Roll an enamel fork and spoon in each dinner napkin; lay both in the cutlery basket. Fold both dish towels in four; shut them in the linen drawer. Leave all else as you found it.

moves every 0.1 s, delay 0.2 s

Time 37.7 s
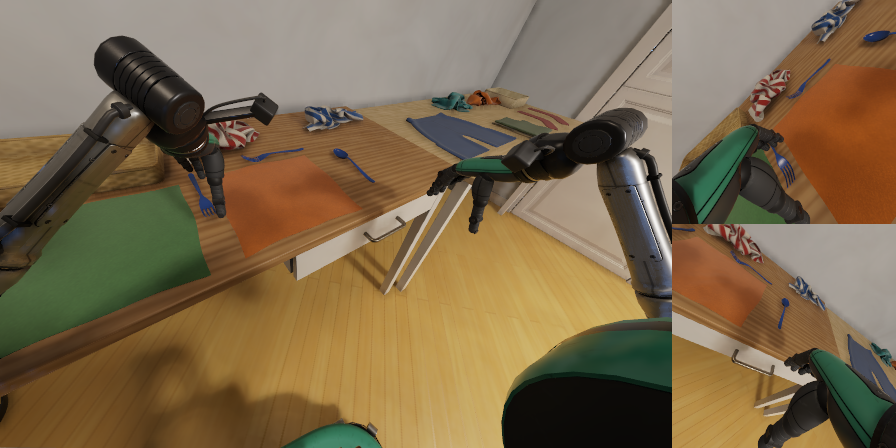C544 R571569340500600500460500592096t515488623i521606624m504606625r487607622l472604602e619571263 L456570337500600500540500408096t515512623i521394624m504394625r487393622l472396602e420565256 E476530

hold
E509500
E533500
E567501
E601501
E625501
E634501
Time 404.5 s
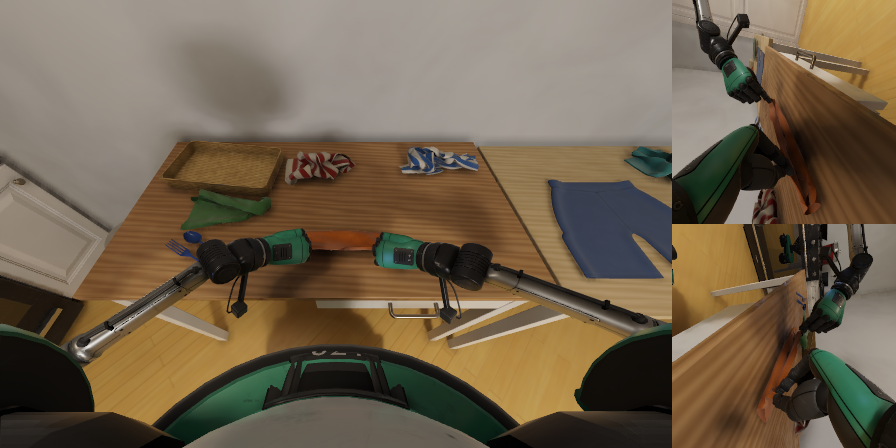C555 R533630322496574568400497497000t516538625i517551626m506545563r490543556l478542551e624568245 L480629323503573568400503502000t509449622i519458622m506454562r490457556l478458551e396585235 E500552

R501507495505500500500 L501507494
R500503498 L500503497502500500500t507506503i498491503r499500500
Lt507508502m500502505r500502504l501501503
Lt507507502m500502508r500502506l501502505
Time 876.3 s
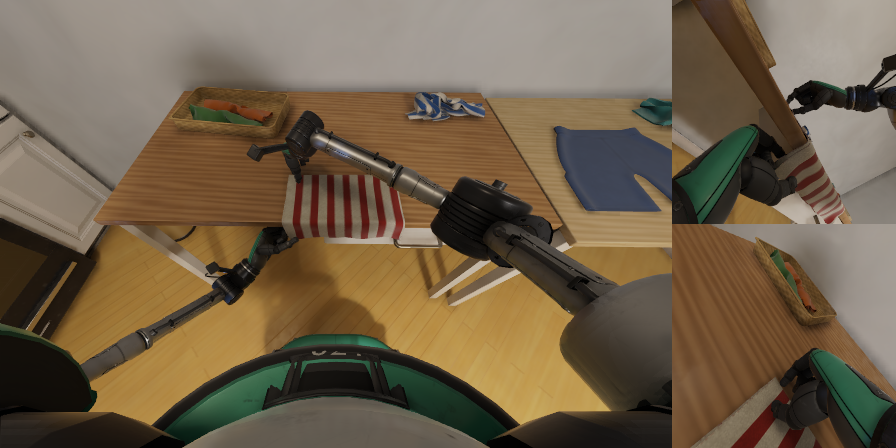C558 R474620367501600497457503590010t515530624i515567626m506543574r490540566l478539560e553569297 L474637328596479518519500402009t515470624i516436625m506457574r490460566l479461560e408593240 E500552

Rt500504500 Lt499496500i500505500
Rt500504500i501494500 Lt500496500i501505500
Rt500505500i501494500 Lt500495500i501505500
Rt500505500i501494500 Lt500495500i501506500
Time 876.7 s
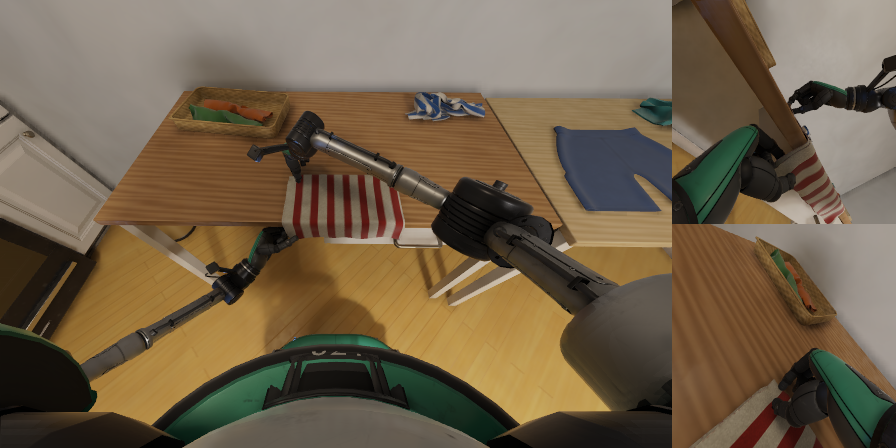C558 R474620367501600497457503590004t515533624i516559626m506543574r490540566l478539560e554569297 L474637328596479518519500402001t515466624i516441626m506457574r490460566l479461560e408593240 E500552

Rt500506500i501493499 Lt500495500i500505500
Rt500507499i501493498 Lt500495500i501506499
Rt500503499i501493498 Lt500492499i501507498
Lt500492499
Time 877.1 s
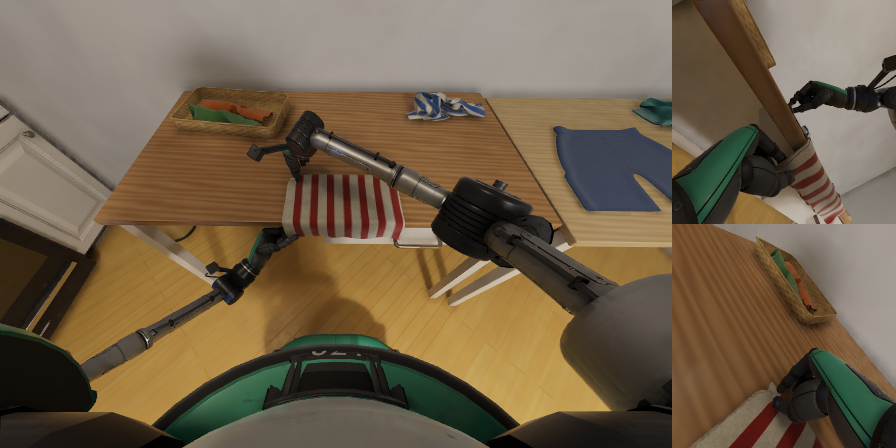C558 R474620367501600497457503590000t515536625i516555626m506543574r490540566l478539560e553569297 L474637328596479518519500402000t515462625i516446626m506457574r490460566l479461560e408593240 E500552

Lt501491497i501509497l500500499
Lt501485494i502516494m500500497r500500497l500500498
Lt502478491i504522491l501500497
Lm500500497r500500497
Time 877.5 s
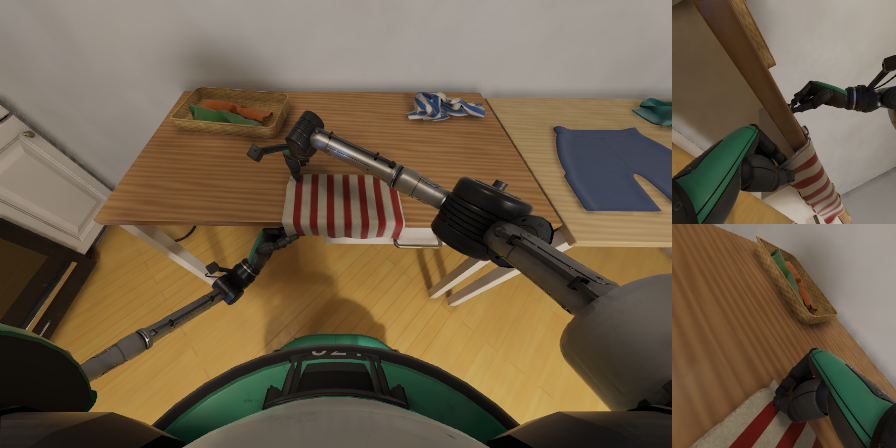C558 R474620367501600497457504590000t515537625i517549625m506543574r490540566l478539560e553569297 L474637328596479518519500402000t515461626i516445626m506457574r490460566l479461560e408593240 E500552

Lm500500497r500500497l501499497
R501499499 Lm500500497r500500497
R501495498 Li504522491m500500497r500500497l500500498
R501491498t501507498i500497499 Lm500500497r500500497l500500498
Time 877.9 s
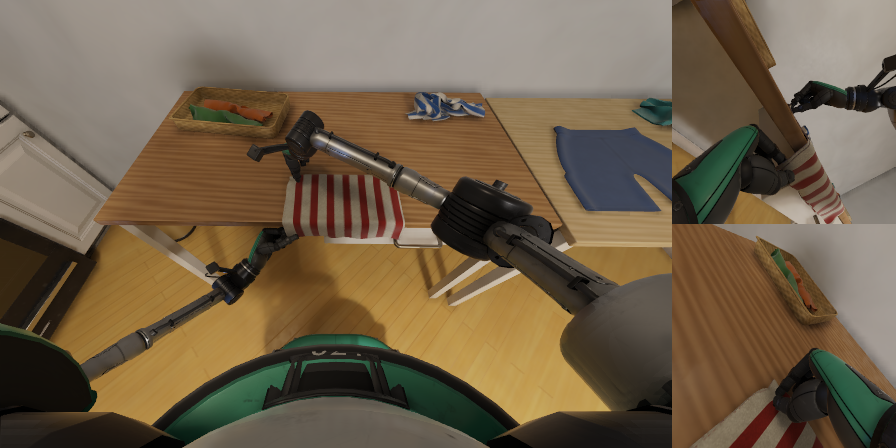C558 R474620367501600497457504590000t515537625i517549625m506543574r490540566l478539560e553569297 L474637328596479518519500402000t514462625i516446626m506457570r490460562l479461557e408593240 E500552

R501489498t502513495i502491496m500500497r500500497l501501498 Lm500500497l500500498
R500488498t502519493i503485493l501501497 Lm500500497r500499497l500499498
R500489499m500500497r500500497 Lm500500497l500499498
Rt502516494m500500497r500500497l501500497 Lm500499498
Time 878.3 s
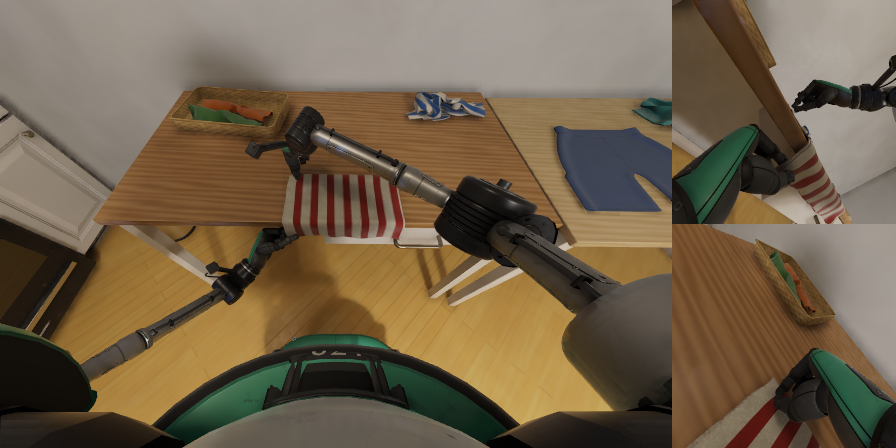C558 R475617366501600497457504590000t515539624i517549625m506543573r490540565l479539559e555568297 L474637328596479518519500402000t515462625i517446626m506456566r490460559l479460554e408593240 E500552

R500498500m500500497r500500497 Lm500499498r500499499l500499499
Rm500500497r500500497l500500498 Lm500499499l500499499
Rm500500497r500500497l500500498 Lr499499499
Rm500500497l500500498 Lr499499499
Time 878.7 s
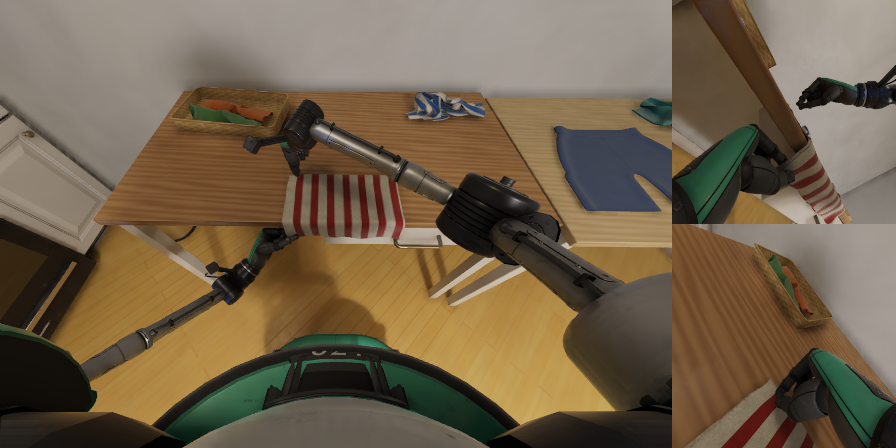C558 R474615366502600497457504590000t514540624i517549625m506544569r490540561l479540555e555568297 L474637328596479518519500402000t515462625i517446626m506456563r490459557l478459552e408593240 E500552

Rm500500497r500501498l500501498 Lr499498499
Rm500500497r500501498l500501498
Rm500501498 Lr500499500
Rr499501499l500501499
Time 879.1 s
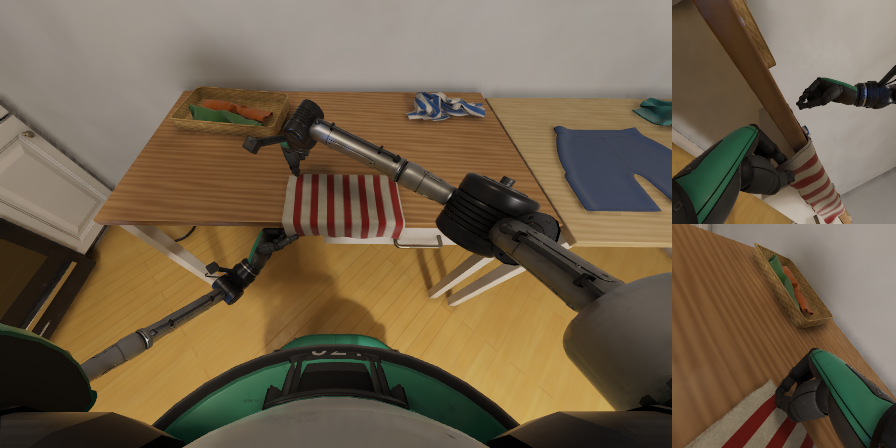C558 R474615366502600497457504590000t514540624i517549625m506544565r491540558l479540553e555568297 L474637328596479518519500402000t515462625i517446626m506455563r490458556l478458551e408593240 E500552

Rm500501499l500501499
Rr499501499
Rr500502499
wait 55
Le497497506
Le493493513
Le491490517
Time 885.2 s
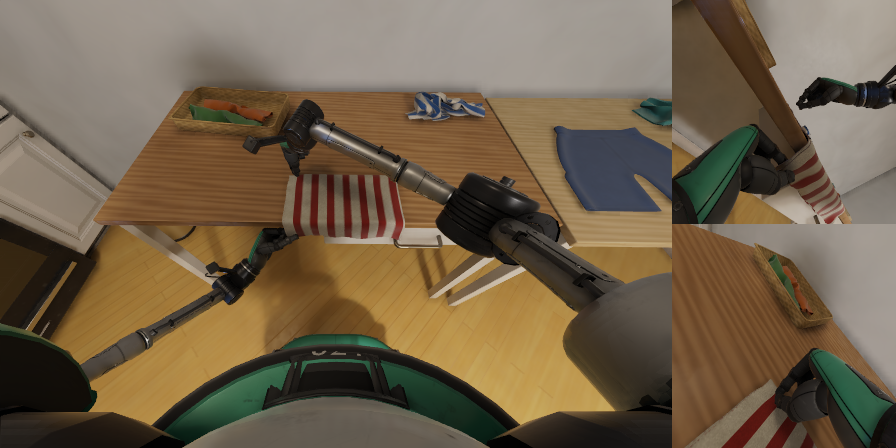C558 R474615366502600497457504590000t514540624i517549625m506545563r490543556l478542551e555568297 L474637328596479518519500402000t515462625i517446626m506455563r490457556l478458551e408593240 E500552

Le491490519
Le492489519
Le494489519
Le496489520
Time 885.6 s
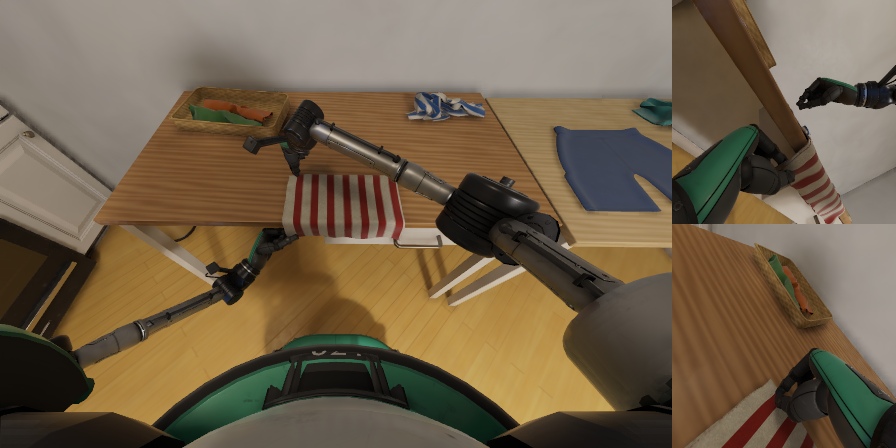C558 R474615366502600497457504590000t514540624i517549625m506545563r490543556l478542551e555568297 L474637328596479518519500402000t515462625i517446626m506455563r490457556l478458551e405589246 E500552

Le497489520
Le498490520
Le499490520
Le501490521
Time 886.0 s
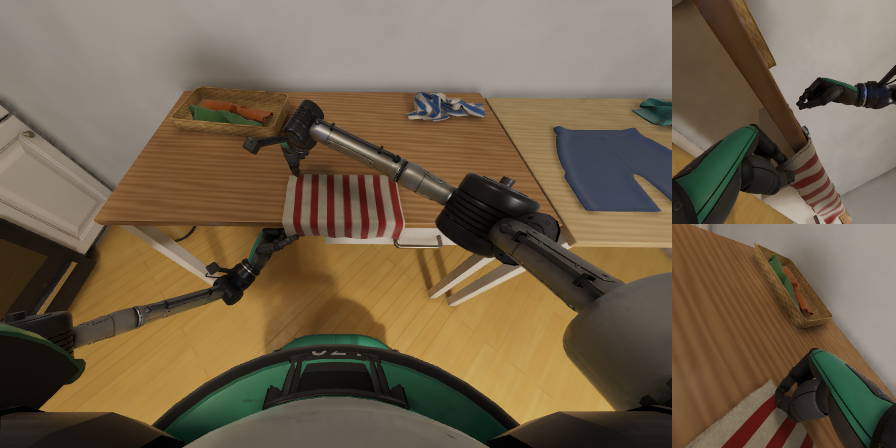C558 R474615366502600497457504590000t514540624i517549625m506545563r490543556l478542551e555568298 L474637328596479518519500402000t515462625i517446626m506455563r490457556l478458551e402585254 E500552

Le502490521
Le504490521
Le505490521
R501499500 Le506490521
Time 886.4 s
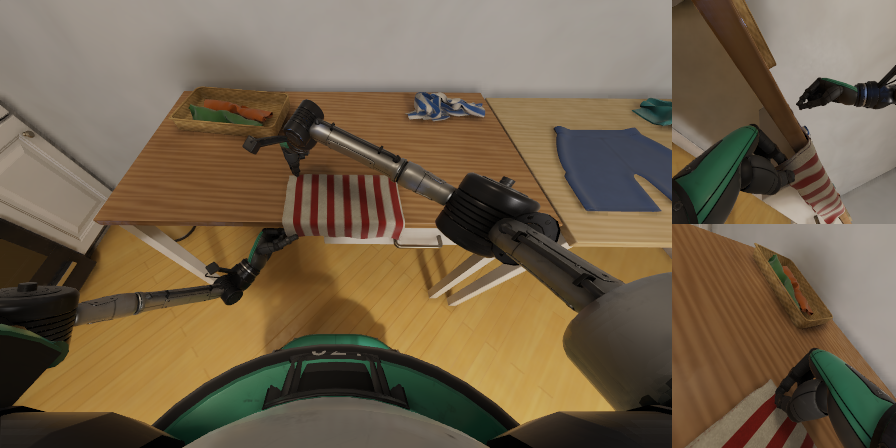C558 R474615366502600497457504590000t514540624i517549625m506545563r490543556l478542551e555568297 L473637328596479518519500402000t515462625i517446626m506455563r490457556l478458551e402581262 E500552

R510494499500501501500t502509496i501493496m500500502r500500501l500500501 L499499493
R522487499500502503500t502494500i499510501m500499506r500499504l500499503 L498498484500500501500e494493500
R531483499500502504500t501480501i498524501m500497509r500498508l501498507 L497497477e489493494
R532482498500502505500t501478501i498526501m500499509r500498505l500498504 L498496476500500502500
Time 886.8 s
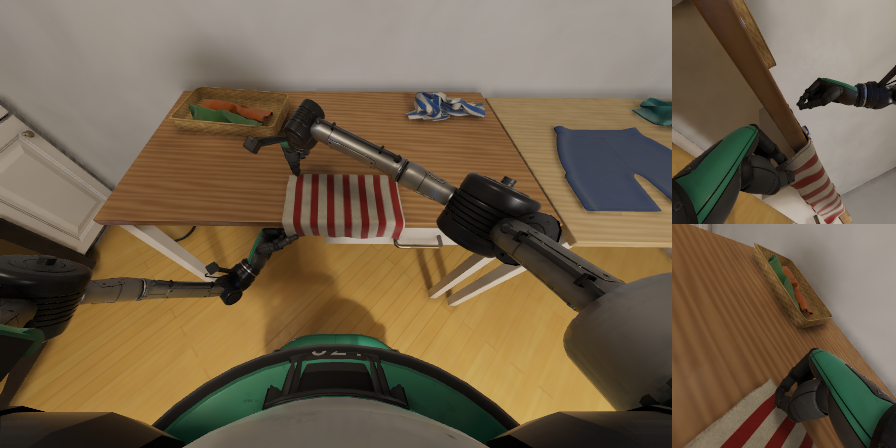C558 R476614366501600497457503590000t514540624i517549624m506545563r490543556l478542551e557568297 L474637327596479518519500402000t515462625i517446626m506455563r490457556l478458551e404577269 E500552

R532483498500503505500r500500502 L497498475
R531483498499503504500r500500502l500500502 L496498477500501502500
R532484498499503505500i500502500e532497493 L494490484500501505500
R534484498500503507500 L493480493500502509500
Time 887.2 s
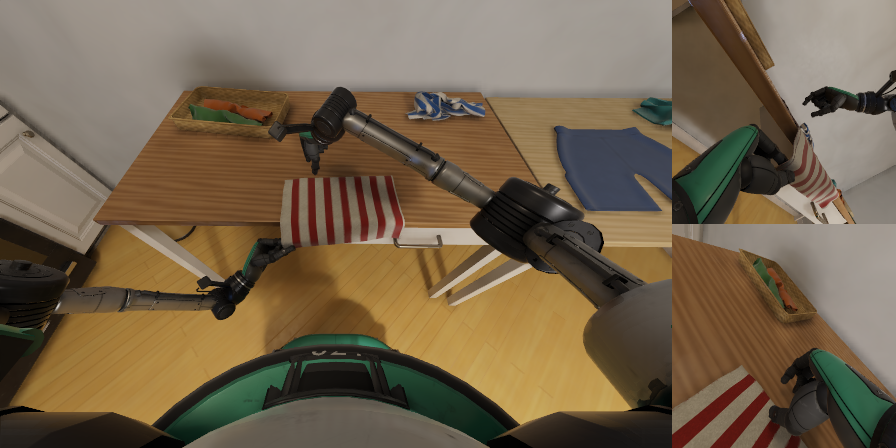C558 R488607365494600497460500592024t515520624i515574625m506543573r490541562l478539556e570569296 L472636317597482519519500402000t515462625i517446626m506455563r490457556l478458551e399574266 E500552

R535484498500504508500r500500502l501500501 L493473498501503511500
R535485497500504509500 L494472499500503512500
R535485496500504509500l500500501 L494472500500503512500
R535485496500503508500 L493473500501503512500
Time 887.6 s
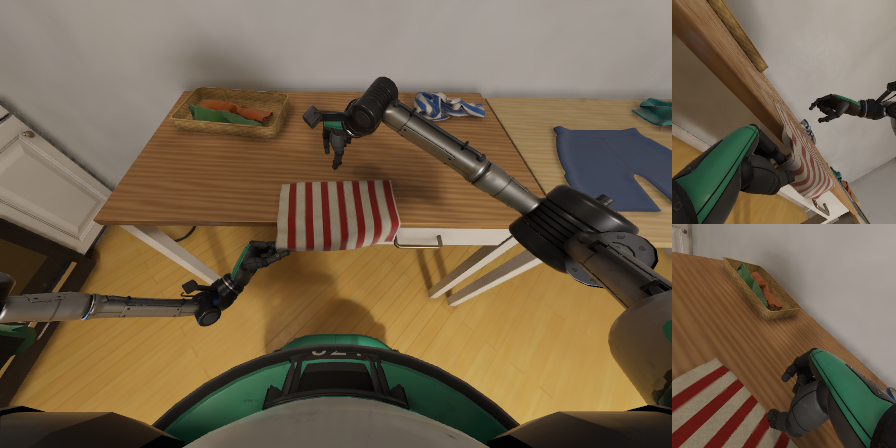C558 R502600365485599498465497594028t515517624i515576625m506543574r490541565l478539559e584569292 L470630313598493517517502401000t515462625i517446626m506455563r490457556l478458551e391566262 E500552

R535485496500503508500 L493473500501503512500
R534487497500504509500 L494473500500503512500
R529489497500504509500 L494473507501503513500
R522491497500503508500 L494474515502502514500
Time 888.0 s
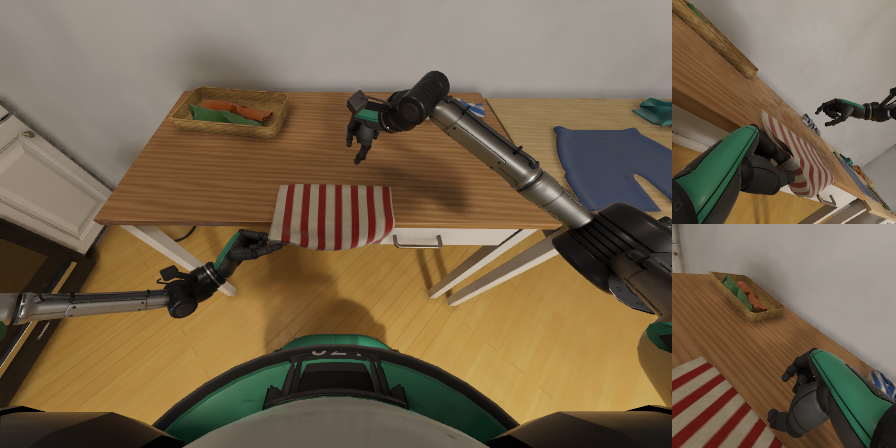C558 R515594363473596499470492595028t515517624i515576625m506543574r490541566l478539559e597569284 L467619313599510513513505401000t515462626i517446626m506455563r490457556l478458551e382553254 E500552

R518492497500502508500 L494475521502501514500
R518494497500502508500 L494476522502501514500
R518493498501502509500 L494476522502501515500
R518493497501502509500e517495484 L494475522502501515500
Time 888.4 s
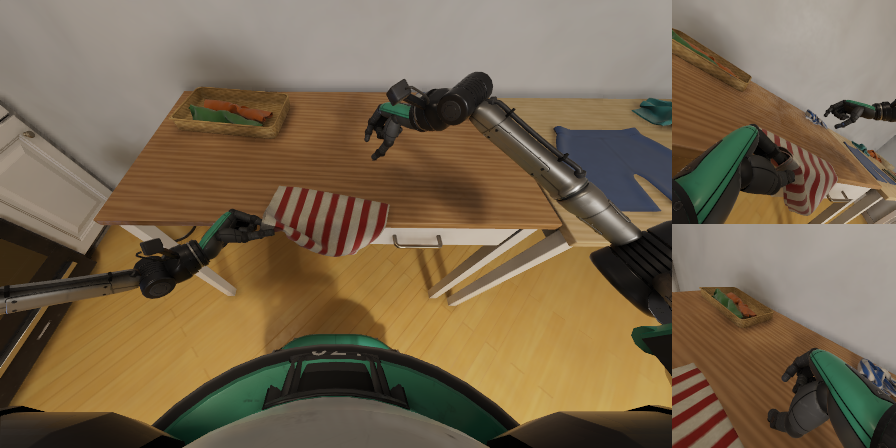C558 R525590362462592501476489596028t515517624i515576625m506543574r490541566l478539559e606569277 L465610318595529511509508401000t515462626i517447626m506455563r490457556l478458551e378543246 E500552

R518493497501502509500 L495475522501501515500
R518493497500502508500 L496476521501501514500
R514495498500502507500 L497480516501501511500
R510496499 L497487511501500508500
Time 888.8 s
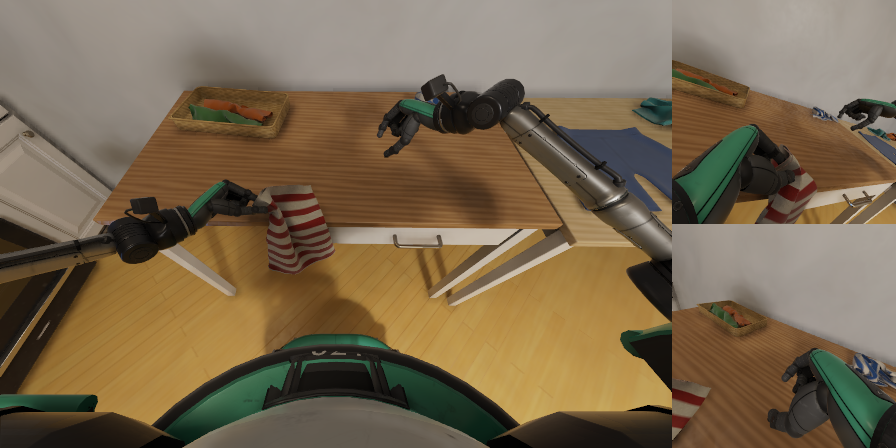C558 R532587361450587504481485597028t515517624i515576625m506543574r490541566l478539559e613567271 L462600327587548510505512401000t515462626i517446626m506455563r490457556l478458551e377539242 E500552

R507498499500501503500 L499491507501500505500e499493504
R506498499500501503500 L499491507501501504500e500491506
R506498499501501503500 L498490508501501505500e500488507
R506499498500500503500 L498492508501500506500e501490505
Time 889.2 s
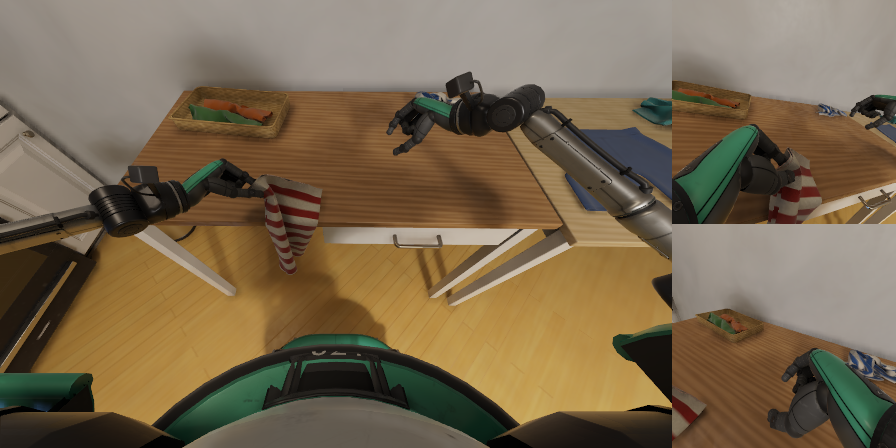C558 R537585361445583505484484597028t515517624i515576625m506543574r490541566l478539559e616566267 L461595332580559510503513401000t515462626i517446626m506455563r490457556l478458551e376537242 E500552

R506496499500500504500 L501485510501499507500e502493504
R506496499500501505500 L505478513502499508500e501498505
R507496499501501505500e502502496 L507472516503499510500e502499508
R507496499500501505500e504497493 L508472518503498510500e503497512
